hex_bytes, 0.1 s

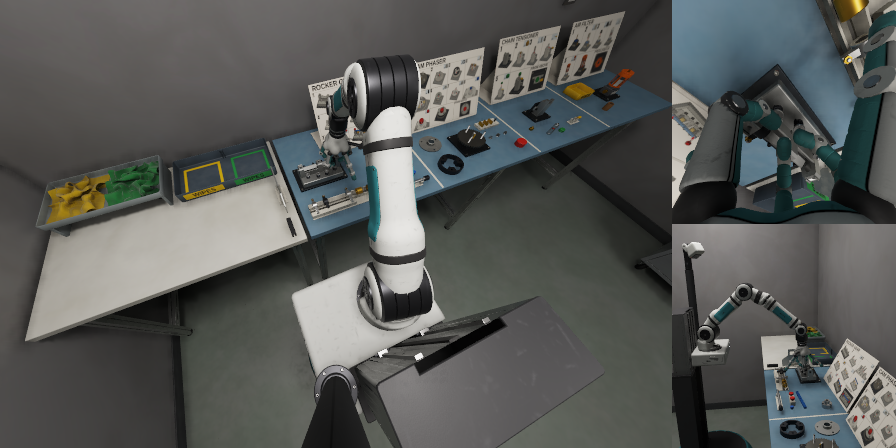R -2 693 696, -5 100 3, -93 -3 -36, 21, tips 0 -19 131, 111 -36 131, 11 16 132, -10 15 131, -112 -36 130. Base. Camera 783, 0 87 50, 100 0 0

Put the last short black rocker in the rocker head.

85581D7B18087FF90FE118008257EA7ED80E8107F07E77F880F7E87EB81680A814800800800
